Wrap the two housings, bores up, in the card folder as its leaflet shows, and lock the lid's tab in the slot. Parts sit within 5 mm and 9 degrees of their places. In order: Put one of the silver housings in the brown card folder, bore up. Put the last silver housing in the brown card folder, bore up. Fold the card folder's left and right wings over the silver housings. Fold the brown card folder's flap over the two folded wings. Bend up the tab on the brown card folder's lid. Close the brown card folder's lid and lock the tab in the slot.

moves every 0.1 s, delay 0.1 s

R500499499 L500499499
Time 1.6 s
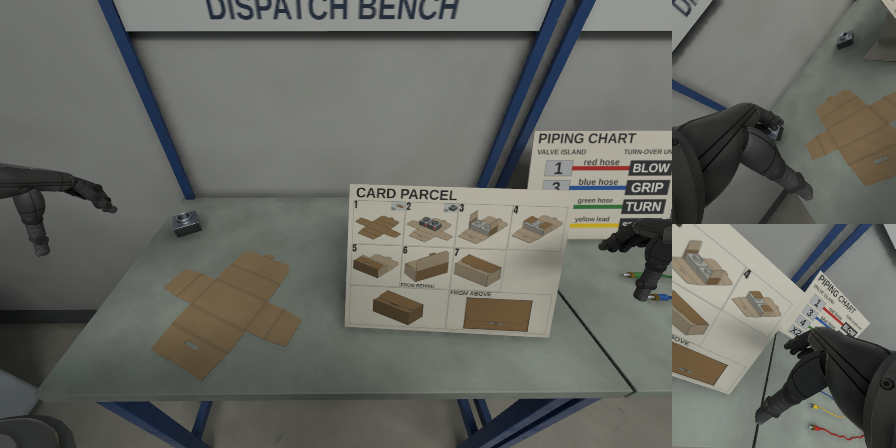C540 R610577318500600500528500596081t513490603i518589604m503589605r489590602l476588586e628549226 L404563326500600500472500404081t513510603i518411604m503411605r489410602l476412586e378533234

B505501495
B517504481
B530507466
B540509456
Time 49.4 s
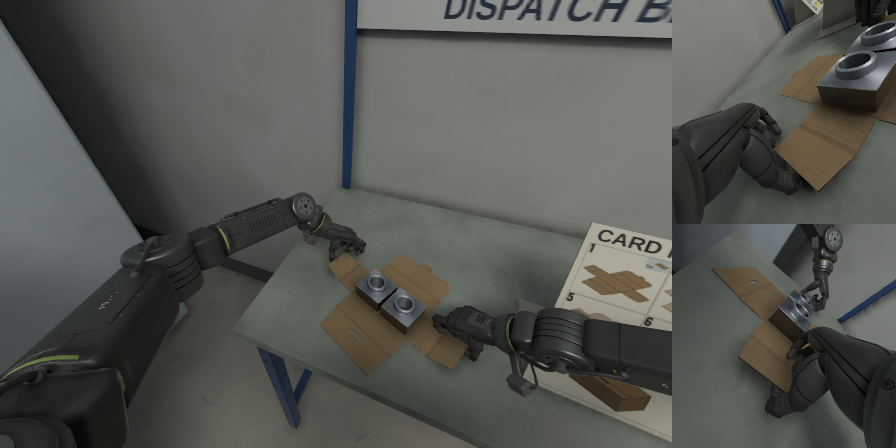C540 R558632316491599509433488573025t513514591i513565591m505537562r492534555l482533550e621551251 L508632373516597482405510470026t513487590i513434591m505463562r492466555l483467550e432580319

R491474507 L505471490494489492500
R489475509 L506472489495486491500
R488476511 L507474487496484490500t501500500
R486478513t500499500 L509478485496483490500
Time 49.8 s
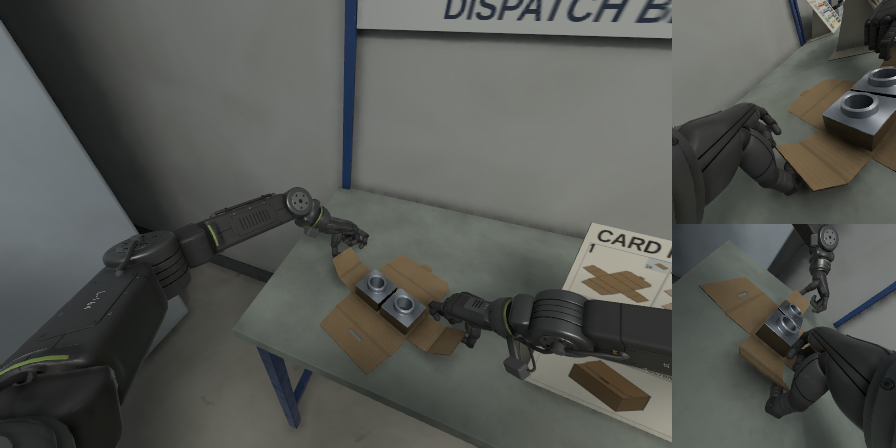C540 R555624319491599509433488573025t513514591i513565591m505537562r492534555l482533550e619546253 L510623370528593475411516458026t512487590i513434591m505463562r492466555l483467550e426578318

R485480514 L510481483496482490500t501499500
R484484516 L511485481496481490500
R483487517 L511488480497480491500t501500500
R482490519t499500499 L510491478498480491500
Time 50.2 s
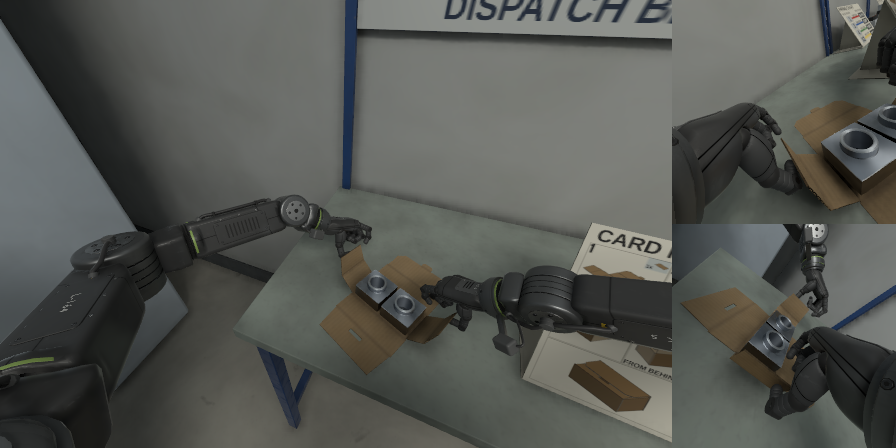C540 R550617324491599509433488573026t513513591i513565591m505537562r492534555l482533550e616541258 L514616365543588479424523439025t513487590i513434591m505463562r492466555l483467550e418576316

R483493519t499501499 L511493477499481491500t501500500
R488497513 L512497475499482491500
R493498507t501501500 L512500475500481491500
L511506477501480491500e499547480
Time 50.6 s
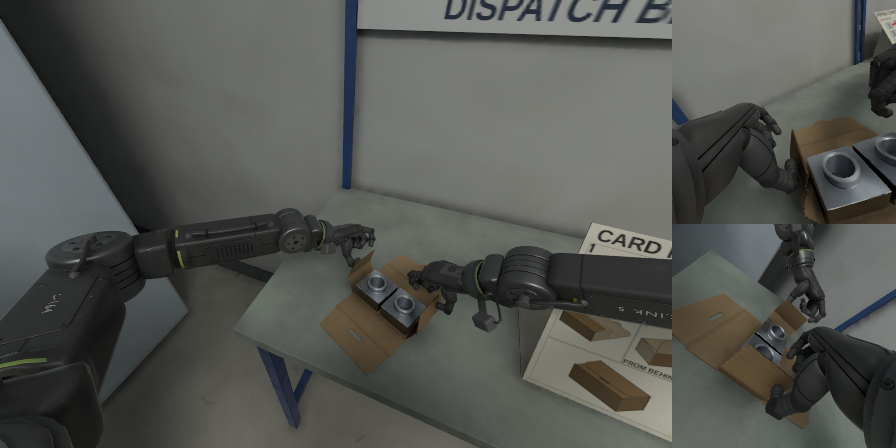C540 R545615331491599508432488573025t513513590i513565591m505537562r492534555l482533550e612540264 L518614358555583489442528424025t514486590i513434591m505463562r492466555l483467550e413575313

L509510480502480491500
L506511486502485493500t500501500
L503510491
L502507496t501502501
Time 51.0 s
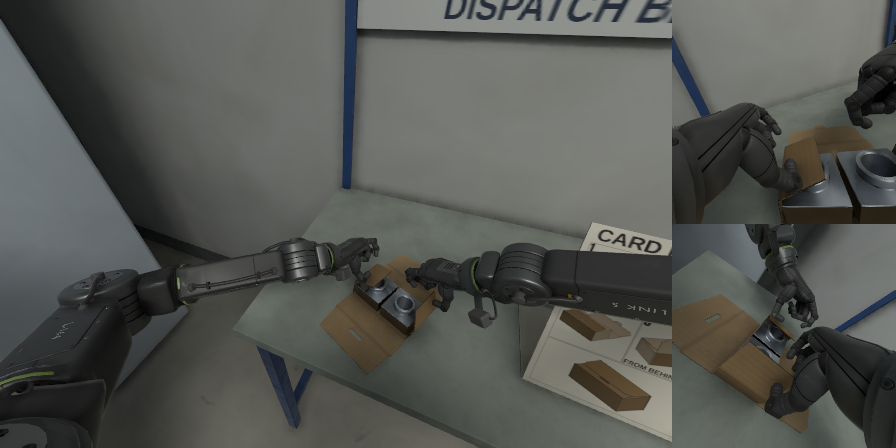C540 R544614332491599509433488573025t514513590i513565591m505537562r492534555l482533550e611540265 L521616352563578502461533414025t513486590i513434591m505463562r492466555l483467550e413589307

Rt499500500
hold
Lt500501500
hold
Lt499500500
Lt499500500
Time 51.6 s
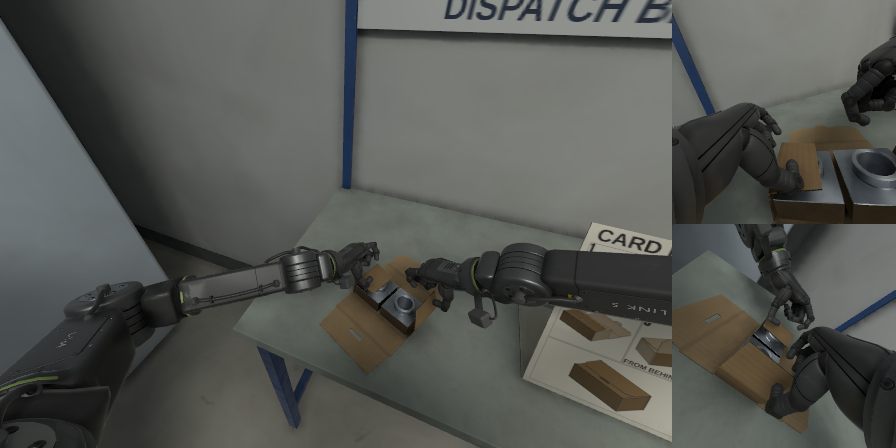C540 R544614332491599509433488573025t513513590i513565591m505537562r492534555l482533550e612540265 L522618351564577504464534413026t514487591i513434591m505463562r492466555l483467550e414592305

R499499500t498497501i500503500e497496503
R493493507499500499500t498490506i499509506
R487488514t497483511i500514512 Lt499500499
R484490517498500498500t498483512i500510512
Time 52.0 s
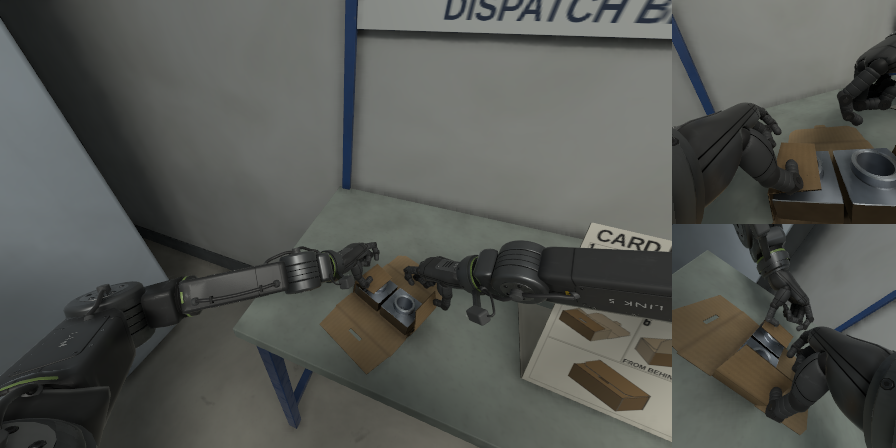C540 R544614332492599509433488573030t512510592i513569593m505537562r492534555l482533550e611539266 L522618351564577504464534413026t514487591i513434591m505463562r492466555l483467550e414592305

R485496516498500498500t500489507 L499501500
R488502514498500498500t501497503i500502502
R489506513498500498500t502502501
R489509512498500497500t501504501i500501500 Lt500501500
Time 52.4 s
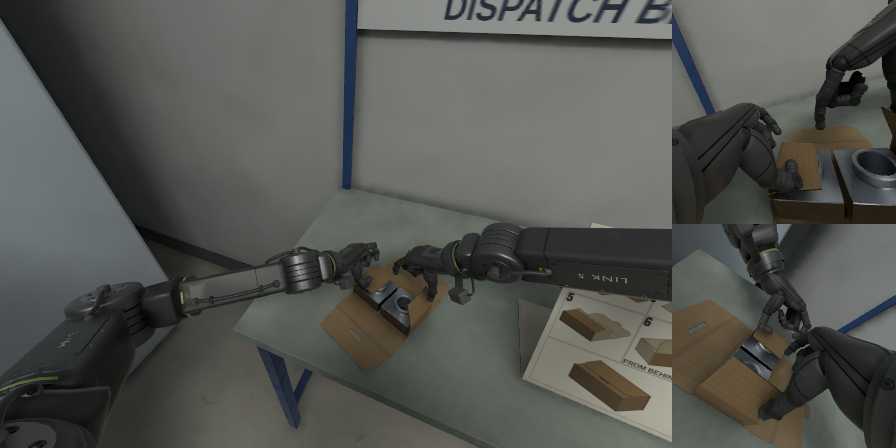C540 R539612338494600506432492573053t511493604i513580605m505537562r492534555l482533550e605537271 L522618351564577504464534413026t514487590i513434591m505463562r492466555l483467550e414592305

R490510511497500497500t501504500 Lt501501500
R492511509497500496500t501504500
R494511507497500496500t501505500 Lt502501500
R496509504498500497500t501506501
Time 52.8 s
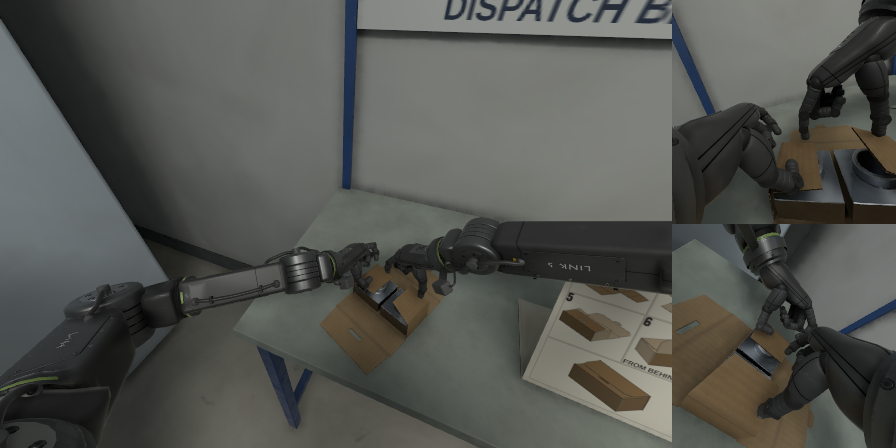C540 R536615342497600502432497573052t512494604i513581605m505537562r492534555l482533550e600539277 L522618351564577504464534413026t515487590i513434591m505463562r492466555l483467550e414592305

R497506502 Lt502501500
hold
Rt500503500
R500501499 Lt501500500
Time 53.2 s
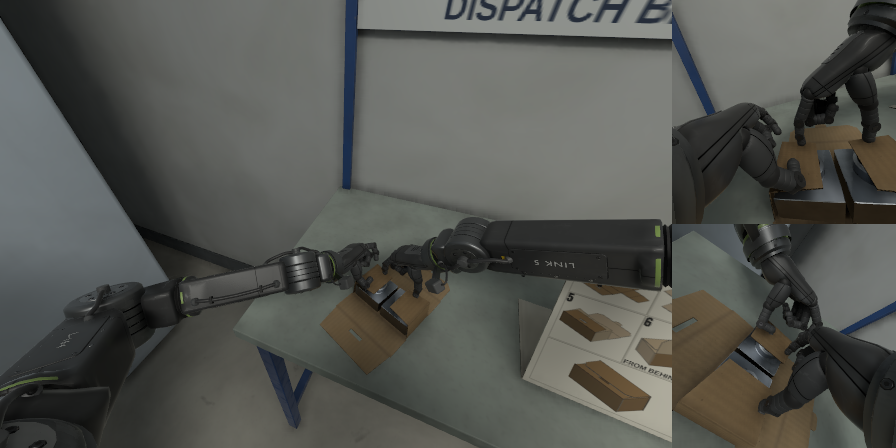C540 R535618343500600500432500573048t513498604i513581605m505537562r492534555l482533550e598540279 L522618351564577504464534413026t517487590i513434591m505463562r492466555l483467550e414592305

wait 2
L493494494501502502500
L486489489502503505500
L481489484503504511500t498500500
Rt499502501 L480495481503504516500t497500500
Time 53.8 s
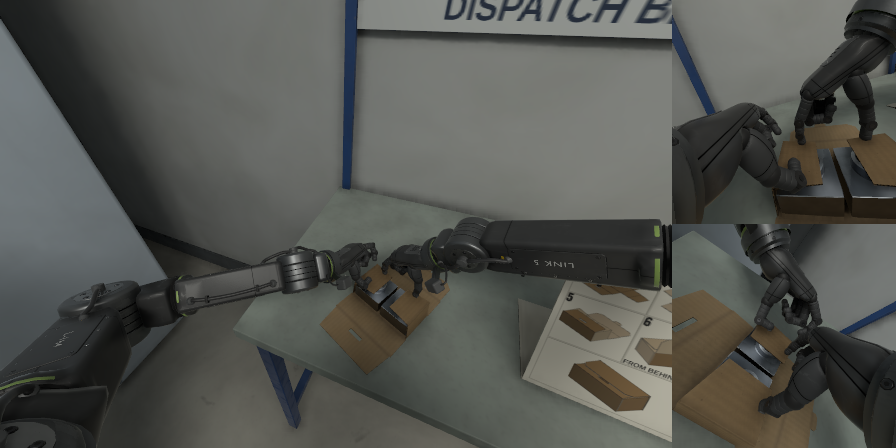C540 R535618343500600500432500573048t513498604i513581605m505537562r492534555l482533550e597540279 L520617350562578504462534414026t517487590i513434591m505463562r492466555l483467550e412591305

L480501478503504520500
L480506476503504523500t498500500
L480507476503504524500
Ri499500500 L480509476503503524500
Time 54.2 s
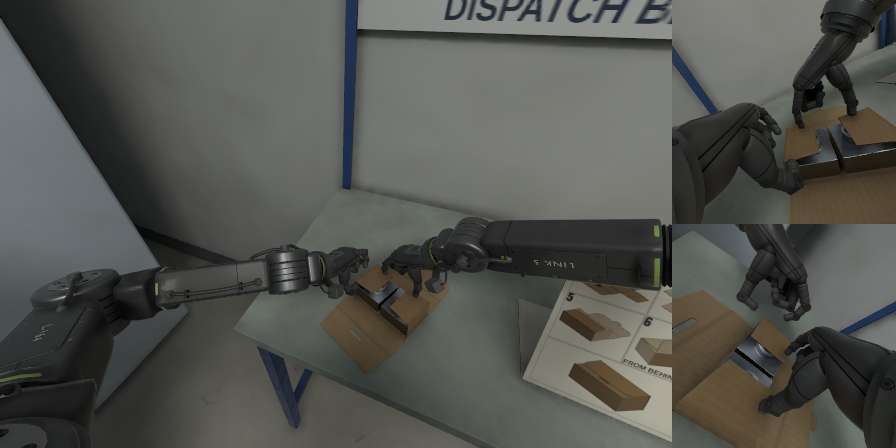C540 R535618343500600500432500573048t513498604i513581605m505537562r492534555l482533550e598540279 L513617344546589505452529417026t515487590i513434591m505463562r492466555l483467550e408584306

Rt499502500 L480510476503503524500e501488507
L480510476503503523500
L480512476502503520500
L479516477502502516500
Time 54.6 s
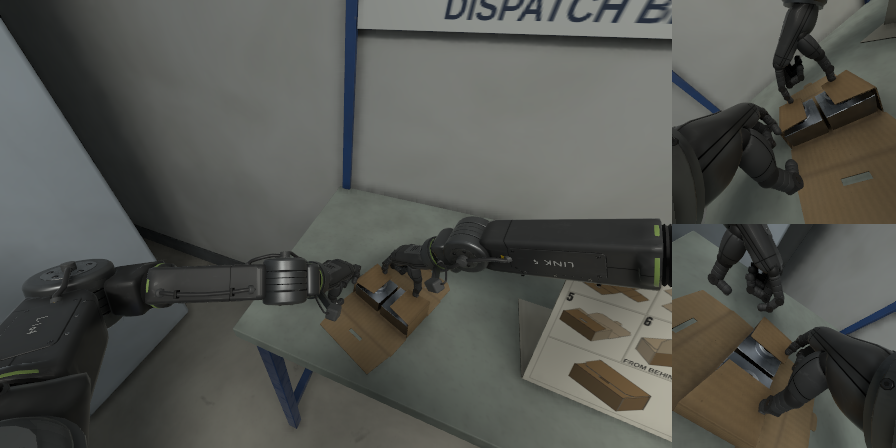C540 R535617343500600500432500573048t513498604i512581604m505537562r492534555l482533550e598540279 L505620336521597507443518420026t514487590i513434591m505463562r492466555l483467550e407580307

L479522477501501511500
Rt499502500i500500501 L479525479
R500503499i501500500 L485524485
R500504499i501500500 L492521491
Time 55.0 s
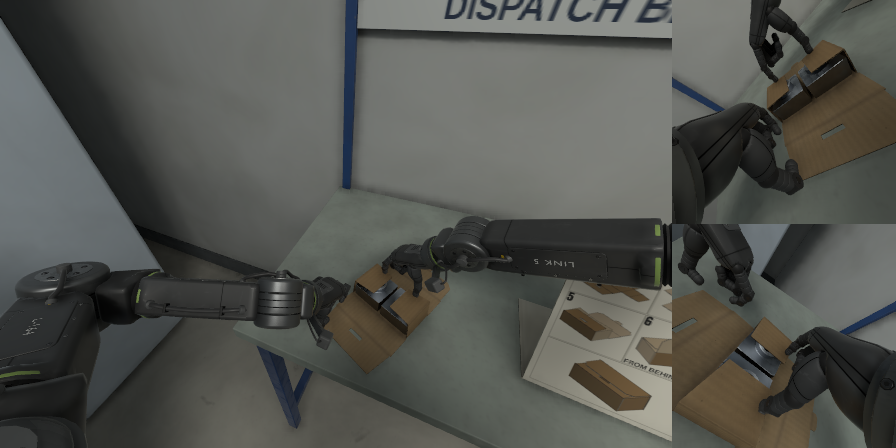C540 R535617343500600500432500573048t513498604i512581604m505537562r492534555l482533550e598540279 L499625329508599509440512421026t514487590i513434591m505463562r492466555l483467550e404581305

Rt500502500 L497516496
L500511500
L503506502
Rt500502500 L505502503
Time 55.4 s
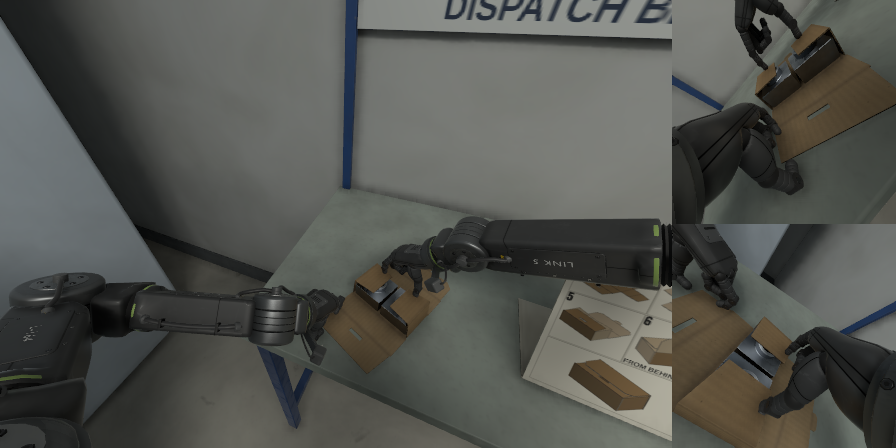C540 R535617344500600500432500573049t513497604i512581605m505537562r492534555l482533550e598540279 L496633327506599508440511421026t514487590i513434591m505463562r492466555l483467550e403583303

L505502504
L505502505
L504501503t501500501
Ri501499501 L503500502
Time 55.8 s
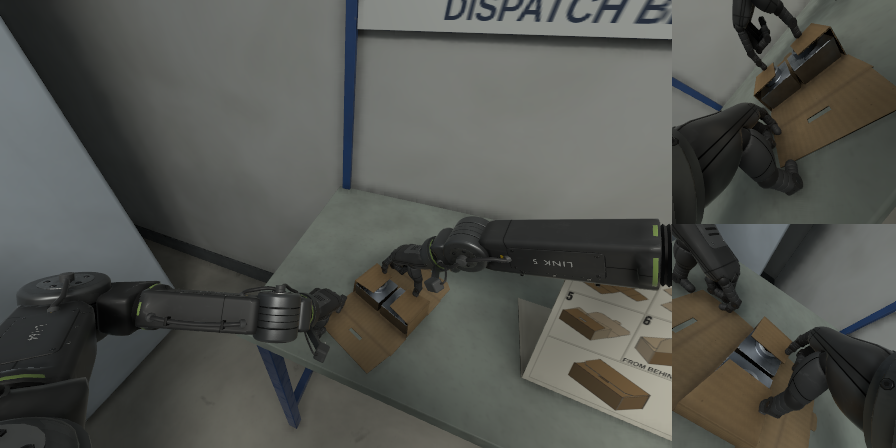C540 R535617344500600500432500573049t512498604i512582604m505537562r492534555l482533550e597540280 L497633328506599508440510421026t514487590i513434591m505463562r492466555l483467550e405583304

L502498502
L502495502t501498500
Ri502498500 L502490502
L503486502t500497499
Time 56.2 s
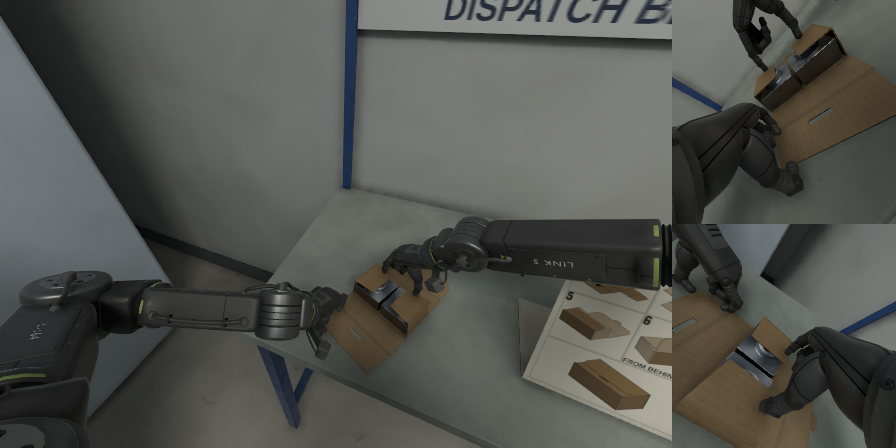C540 R535617344500600501432500573049t512498604i512581605m505537562r492534555l482533550e598540280 L497632329506599508440510421027t514489591i513434591m505463562r492466555l483467550e405583305

L504483503
L505483504t500496498
L506483505t500495498
L507484505
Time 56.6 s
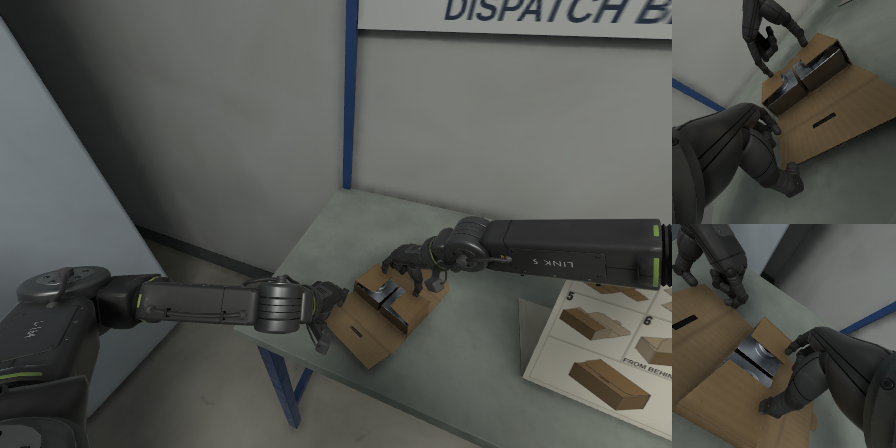C540 R535617344500600501432500573049t512498604i513581605m505537562r492534555l482533550e598540280 L498628329506599508440510421028t513489592i513434591m505463562r492466555l483467550e405582305

Rt501502499 L508485506t501494498e506493508
R501504499 L508487507e506493508
L508490507t502494497
R501504499499500500500t501501500 L506493505t502494497
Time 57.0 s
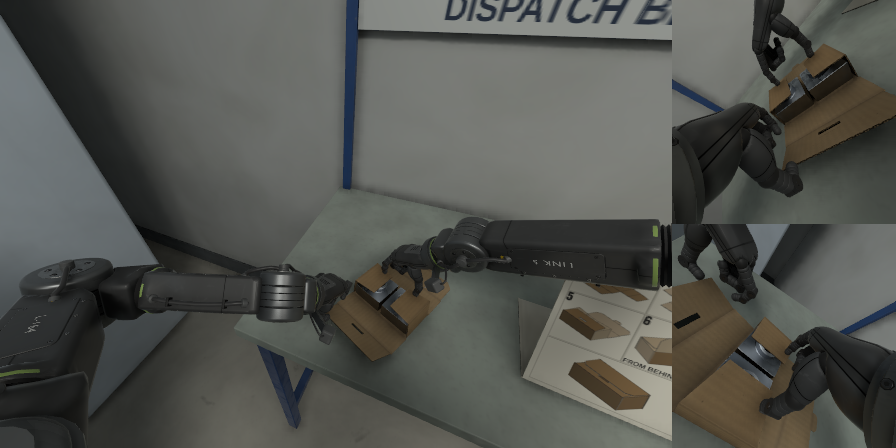C540 R535618344500600501432499573048t512499603i513581605m505537562r492534555l482533550e598540280 L500623331506599508440510421027t513488591i513434591m505463562r492466555l483467550e407580308

L504495503
Ri500498500 L501498500t500498499
Rt500501501 L494499493t498503502
Rt500500501 L486502487t498504502
